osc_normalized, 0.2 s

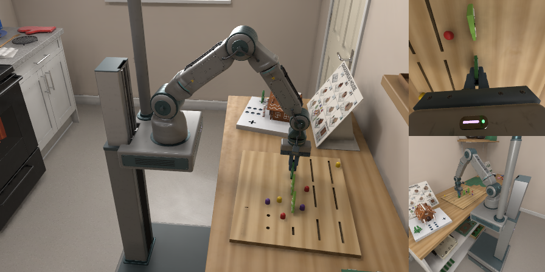R 563 -65 62, 0 0 -100, -100 5 0, 6. Base. Camera 359 -1272 984, -10 83 -55, 99 11 -1

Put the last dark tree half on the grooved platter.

[-0.005, 0.004, 0.117, 0.000, 0.000, 0.000, 0.93, 0.000, 0.000, 0.000]
